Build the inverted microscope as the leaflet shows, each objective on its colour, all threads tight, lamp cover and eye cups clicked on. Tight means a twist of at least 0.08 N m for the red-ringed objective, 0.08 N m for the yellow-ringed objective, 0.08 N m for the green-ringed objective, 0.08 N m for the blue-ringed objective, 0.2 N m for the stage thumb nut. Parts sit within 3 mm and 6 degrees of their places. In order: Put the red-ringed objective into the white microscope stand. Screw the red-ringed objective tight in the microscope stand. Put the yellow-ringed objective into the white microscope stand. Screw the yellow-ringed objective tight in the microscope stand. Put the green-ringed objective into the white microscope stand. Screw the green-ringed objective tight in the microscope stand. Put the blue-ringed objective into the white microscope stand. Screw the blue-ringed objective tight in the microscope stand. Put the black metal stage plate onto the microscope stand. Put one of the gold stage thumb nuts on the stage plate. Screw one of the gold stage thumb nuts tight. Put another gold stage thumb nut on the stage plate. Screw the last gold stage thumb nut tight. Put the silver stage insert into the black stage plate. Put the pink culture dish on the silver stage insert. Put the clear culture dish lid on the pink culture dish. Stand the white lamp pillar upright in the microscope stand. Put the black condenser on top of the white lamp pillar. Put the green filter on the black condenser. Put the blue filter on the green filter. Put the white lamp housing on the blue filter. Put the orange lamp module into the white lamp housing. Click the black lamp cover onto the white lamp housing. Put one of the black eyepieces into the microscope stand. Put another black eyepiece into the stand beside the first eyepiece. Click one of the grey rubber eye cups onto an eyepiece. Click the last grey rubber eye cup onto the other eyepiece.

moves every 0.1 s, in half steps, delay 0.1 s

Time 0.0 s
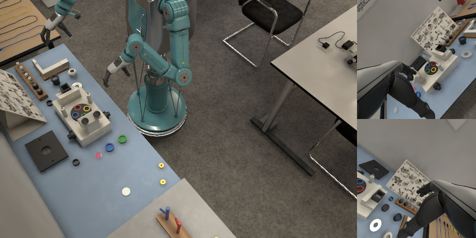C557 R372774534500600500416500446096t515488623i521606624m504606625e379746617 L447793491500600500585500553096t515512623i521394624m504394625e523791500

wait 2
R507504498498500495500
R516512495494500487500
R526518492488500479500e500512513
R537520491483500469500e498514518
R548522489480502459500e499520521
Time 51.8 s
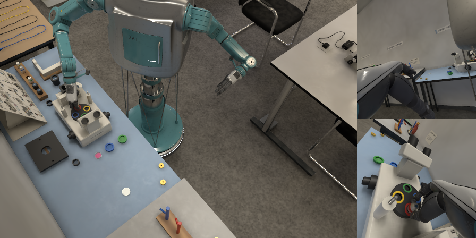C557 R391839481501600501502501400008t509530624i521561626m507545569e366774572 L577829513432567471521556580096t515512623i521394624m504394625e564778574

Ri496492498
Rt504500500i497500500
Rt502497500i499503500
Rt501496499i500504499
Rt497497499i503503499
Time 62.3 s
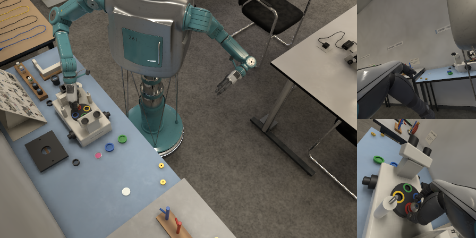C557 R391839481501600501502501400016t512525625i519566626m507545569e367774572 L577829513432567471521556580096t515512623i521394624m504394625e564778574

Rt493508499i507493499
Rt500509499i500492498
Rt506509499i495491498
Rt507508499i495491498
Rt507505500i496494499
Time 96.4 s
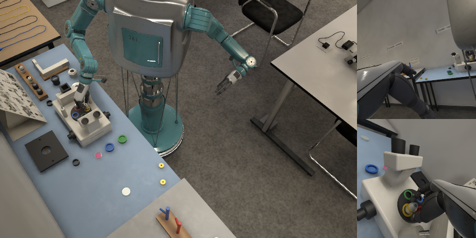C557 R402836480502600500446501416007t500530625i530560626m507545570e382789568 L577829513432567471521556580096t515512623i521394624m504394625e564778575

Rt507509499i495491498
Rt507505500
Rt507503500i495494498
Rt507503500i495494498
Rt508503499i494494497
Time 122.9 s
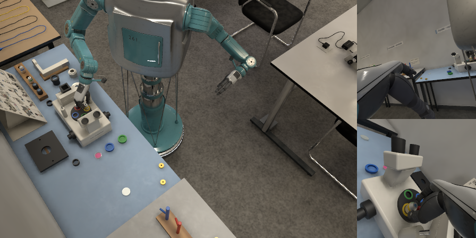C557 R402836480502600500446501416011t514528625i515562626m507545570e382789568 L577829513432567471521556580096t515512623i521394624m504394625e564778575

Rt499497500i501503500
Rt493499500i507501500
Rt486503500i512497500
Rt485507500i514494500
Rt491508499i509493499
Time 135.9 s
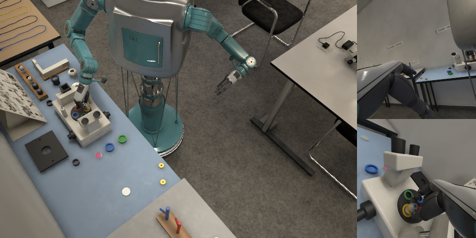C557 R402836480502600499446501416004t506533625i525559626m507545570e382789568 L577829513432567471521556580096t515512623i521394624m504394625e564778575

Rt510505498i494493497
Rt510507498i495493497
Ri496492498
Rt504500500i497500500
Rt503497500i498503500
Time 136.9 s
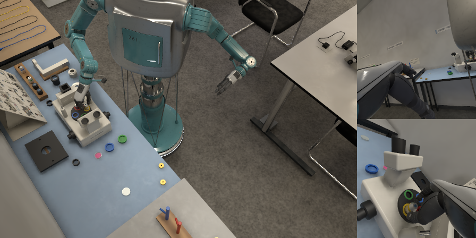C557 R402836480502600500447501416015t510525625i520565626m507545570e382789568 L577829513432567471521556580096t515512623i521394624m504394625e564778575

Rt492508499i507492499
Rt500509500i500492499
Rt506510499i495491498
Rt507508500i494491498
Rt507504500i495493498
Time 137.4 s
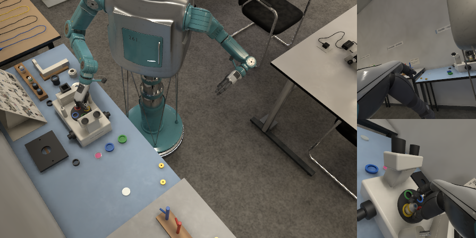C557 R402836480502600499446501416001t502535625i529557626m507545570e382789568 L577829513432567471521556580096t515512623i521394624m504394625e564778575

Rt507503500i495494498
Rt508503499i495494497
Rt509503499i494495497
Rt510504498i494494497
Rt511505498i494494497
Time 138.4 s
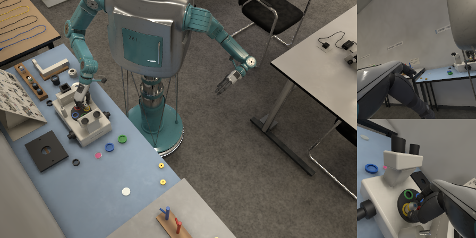C557 R402837480502600500446501416010t515528625i515562626m507545570e382789568 L577829513432567471521556580096t515512623i521394624m504394625e564778575

Rt500496500i500504500
Rt494498500i506502500
Rt488502500i512498500
Rt485506500i514494500
Rt489508500i510493500
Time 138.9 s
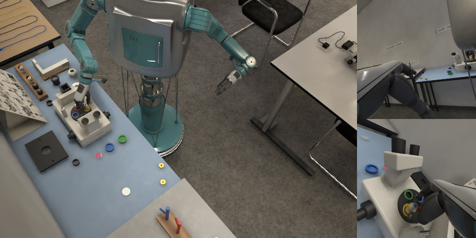C557 R402836480502600500447501416014t508525625i523564626m507545570e382789568 L577829513432567471521556580096t515512623i521394624m504394625e564778575

Rt497509499i503492499
Rt504510499i497491498
Rt507509499i494491498
Rt507504500
Rt507503500i495494498
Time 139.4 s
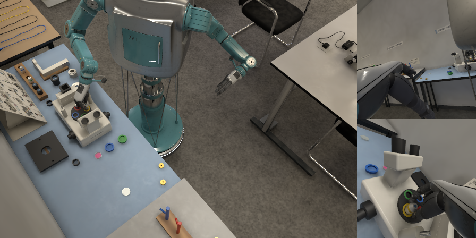C557 R402836480502600499446501416001t502535625i528557626m507545570e382789568 L577829513432567471521556580096t515512623i521394624m504394625e564778575

Rt508503500i495494498
Rt509503499i495495497
Rt509504498i494495497
Rt510505498i494494497
Rt511505498i494493497
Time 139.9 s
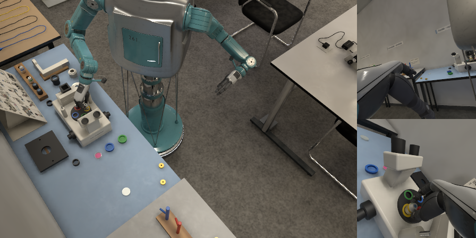C557 R402836480502600500446501416006t506531624i523560626m507545570e382789568 L577829513432567471521556580096t515512623i521394624m504394625e564778574

Ri495493498
R502500501t510507498
Rt507498500i498501500
Rt506495501i499504500
Rt505494501i499505500
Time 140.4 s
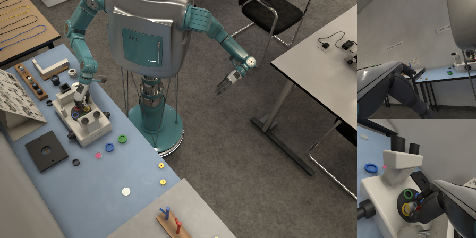C557 R401837481502600500447501415010t513528624i516562626m507545570e382789568 L577829513432567471521556580096t515512623i521394624m504394625e564778575

Rt498497500i503503500
Rt490501500i509500500
Rt485505500i514495500
Rt486507500i513493500
Rt493508499i506492499
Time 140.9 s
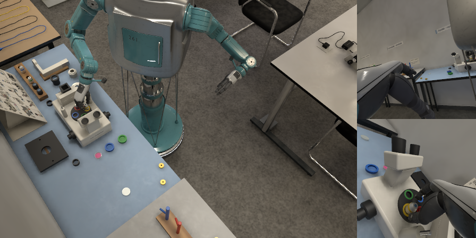C557 R402837480502600500447501416012t504527625i526563626m507545570e382789568 L577829513432567471521556580096t515512623i521394624m504394625e564778575

Rt502509499i499492498
Rt507510499i495491498
Rt508506500i494493498
hold
Rt507503500i495494498
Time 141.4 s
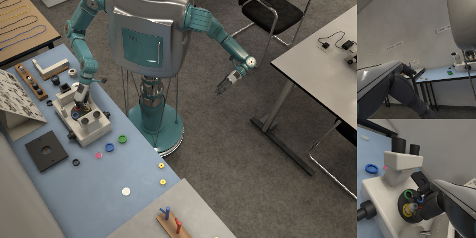C557 R402836480502600499447501415001t503535624i527558626m507545570e382789568 L577829513432567471521556580096t515512623i521394624m504394625e564778575

Rt509503500i495494498
Rt510503499i494495497
Rt511503499i493495497
Rt512503498i494494497
Rt512504499i494493498
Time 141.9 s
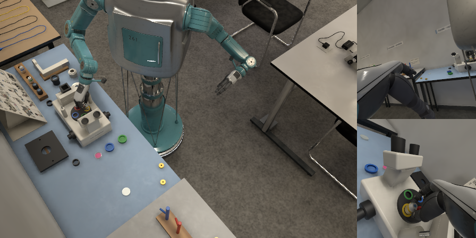C557 R401837480502600500446501416004t506533624i520560625m507545570e382789568 L577829513432567471521556580096t515512623i521394624m504394625e564778574

Rt512504499
Rt509496501i497501500
Rt508494501i499504500
Rt507492501i499506500
Rt501496500i501504500
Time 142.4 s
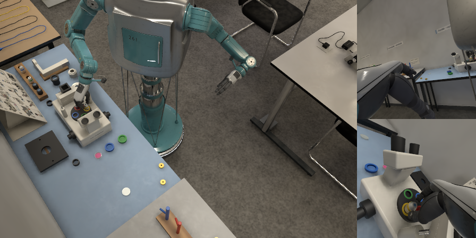C557 R402837480502600500447501415013t515526625i515564625m507545570e382789568 L577829513432567471521556580096t515512623i521394624m504394625e564778575

Rt493499500i507501500
Rt487503500i513497500
Rt485507500i514494500
Rt491508500i509493500
Rt498509500i501492499
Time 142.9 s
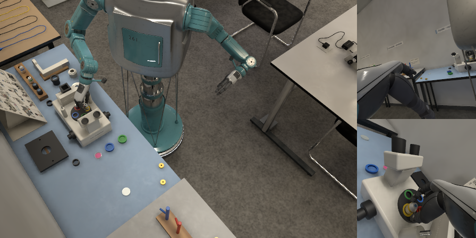C557 R402837480502600500446501416008t500530625i530560626m507545570e382789568 L577829513432567471521556580096t515512623i521394624m504394625e564778575

Rt505509499i496491498
Rt507509499i494491498
Rt507504500i495493499
Rt507503500i495494498
Rt508503499i495494497
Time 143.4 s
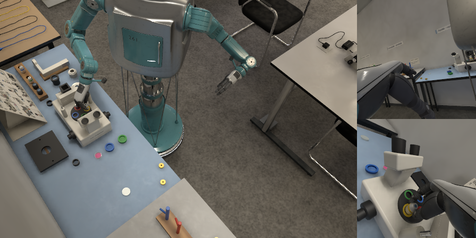C557 R402836480502600499447501415001t503535625i527558626m507545570e382789568 L577829513432567471521556580096t515512623i521394624m504394625e564778575

Rt509503499i494495497
Rt511503499i494495497
Rt511503499i493494497
Rt512504499i494493498
Rt512504499i496493498
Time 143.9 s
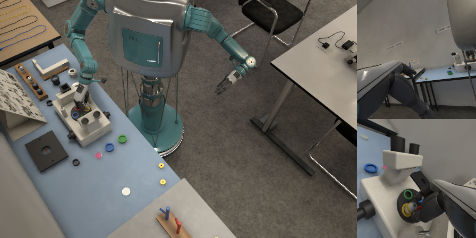C557 R401837480502600500446501416004t507533624i518560625m507545570e382789568 L577829513432567471521556580096t515512623i521394624m504394625e564778575

hold
Rt508502500i500496499
Rt507496501i499502500
Rt508492501i499506500
Rt507493501i499506500
Rt503496500
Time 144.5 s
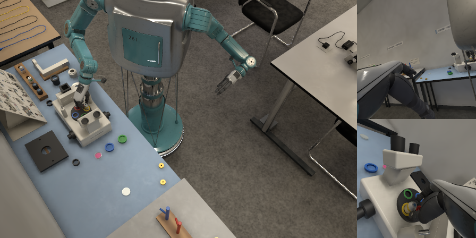C557 R402837481502600500447501415012t515527625i515564626m507545570e382789568 L577829513432567471521556580096t515512623i521394624m504394625e564778575

hold
Rt499499500
Rt500501500
Ri500501500m500500502
Rt499501500i500502500
hold
Rt499505500i500494500m500499503
Rt500506500i500494500
Rt500506500i500494500
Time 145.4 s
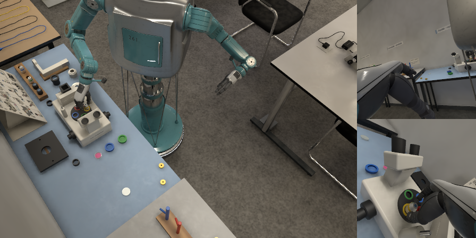C557 R402837480502600500446501416013t515527625i515565626m507544573e382789568 L577829513432567471521556580096t515512623i521394624m504394625e564778575

Rt500500499i500495500
Rt501514496i502485496m500500499
Rt503530488i505471487m500500497
Rt506543479i509460476
Rm500500497
Rt505543479i507460476m500500497
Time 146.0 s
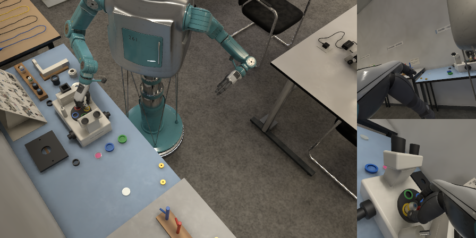C557 R401837480502600500446501416008t515529624i517560626m507544572e382789568 L577829513432567471521556580096t515512623i521394624m504394625e564778574

Rm500500497
Ri509461476m500500497
hold
Rt506543478m500500497
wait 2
Rm500500497
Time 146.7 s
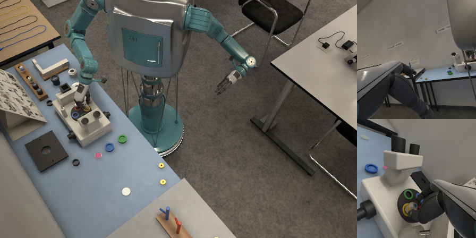C557 R402837480502600500446501416007t515529624i515560626m507544566e382789568 L577829513432567471521556580096t515512623i521394624m504394625e564778575

hold
R500500500
hold
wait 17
R500500500500504500500
R500500500500508500500
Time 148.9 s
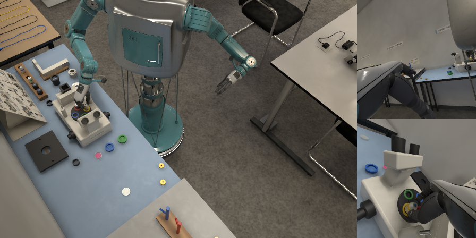C557 R402837480502600500445501416007t515530624i515560626m507544563e382789568 L577829513432567471521556580096t515512623i521394624m504394625e564778575

R500500500500508500500
R500500500500508500500
R500500500500508500500
R500500500500508500500
R500500500500508500500
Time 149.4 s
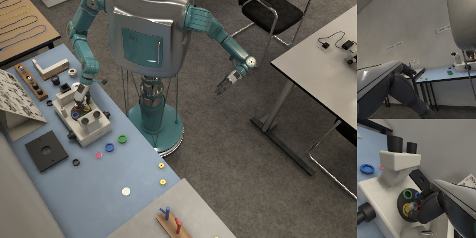C557 R402837480503600499439501420007t513530624i516560626m507544563e385791568 L577829513432567471521556580096t515512623i521394624m504394625e564778575

R500500500502508501500
R500500500502506501500
R500500500500504500500
R497500501500504500500
R497500501500504500500
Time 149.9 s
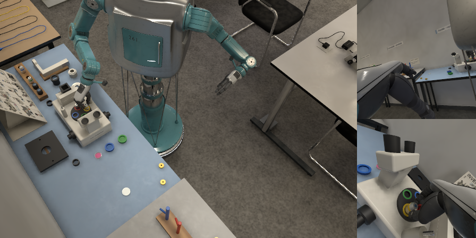C557 R402837480503600500435501424007t512530624i516560626m507544563e387792567 L577829513432567471521556580096t515512623i521394624m504394625e564778575

hold
R500500500500502500500
R500500500500504500500
Rt510543478m500501499
R499500502500502500500
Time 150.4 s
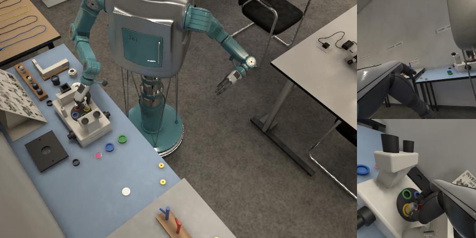C557 R402837480503600499433501425007t512530624i516560625m507544563e388793567 L577829513432567471521556580096t515512623i521394624m504394625e564778575

R499500502500502500500
R500500500500500500500
hold
hold
Rt512543478
hold
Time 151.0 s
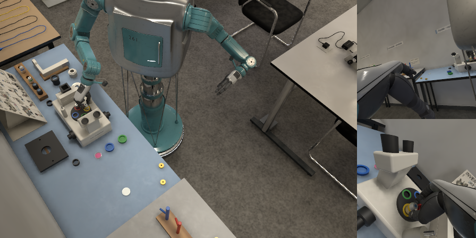C557 R402837480503600499433501425008t512530624i516560625m507545562e388793567 L577829513432567471521556580096t515512623i521394624m504394625e564778575

Rt511542480i508463479
Rt505521493i503481492
Rt499500500i500500501
Rt499499500i500501500
Rt500499500i500501500
Rt500499499i500501499
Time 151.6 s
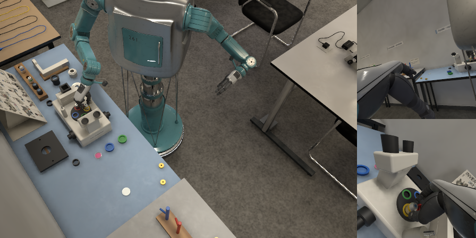C557 R402837480503600499433501425011t512527625i515562626m507545562e388793567 L577829513432567471521556580096t515512623i521394624m504394625e564778575

Rt501497499i500502499
Rt502493499i500509499m500500502
Rt503491500i500512499m500499507
Rt503494501i500509500m499499506
Rt502498501m499500506
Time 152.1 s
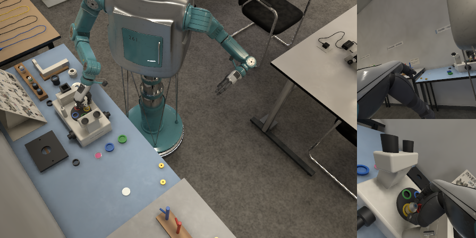C557 R402837480503600499433501425023t514520624i515572625m507544566e388793567 L577829513432567471521556580096t515512623i521394624m504394625e564778575

Rm499500506
hold
hold
hold
Rm500500501
hold
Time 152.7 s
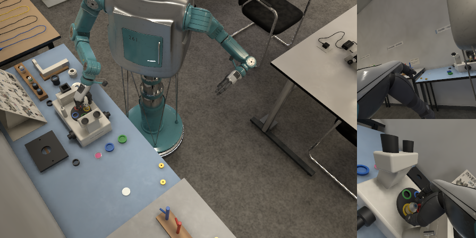C557 R402837480503600499433501425024t515519625i515574625m506544574e388793567 L577829513432567471521556580096t515512623i521394624m504394625e564778575

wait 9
R500500500500496500500
R500500500500494500500
R500500500500492500500
R500500500500492500500
R499500502500492500500
R499500502500492500500
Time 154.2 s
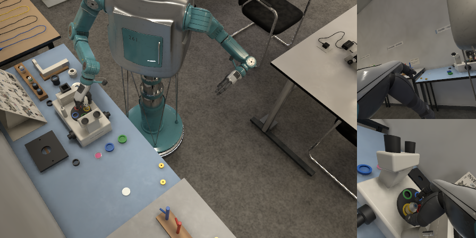C557 R402837480503600500438501422024t515519625i515574625m506544574e386791568 L577829513432567471521556580096t515512623i521394624m504394625e564778575

R500500500500492500500
R500500500500492500500
R500500500498492499500
R500500500498492499500
R501500498500492500500
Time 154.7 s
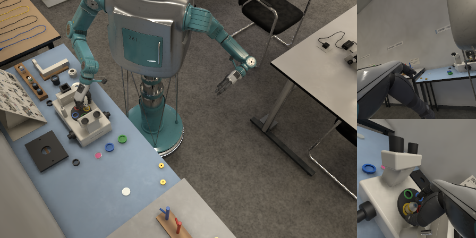C557 R402837481503600499444501417024t515519625i515574625m506544574e383790569 L577829513432567471521556580096t515512623i521394624m504394625e564778575

R501500498500494500500
R498500499500496500500
hold
R500500500
hold
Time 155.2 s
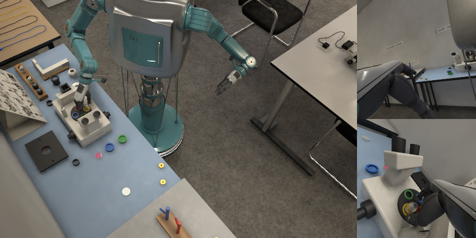C557 R401837480503600499447501415024t515519625i515574625m506544574e382789569 L577829513432567471521556580096t515512623i521394624m504394625e564778575

hold
R504500499501500503500t500506500i500496500
R508500501501500504500
R506498500501500504500i500496500
Rt500505500i500496500
R500500500t500505500i500496500
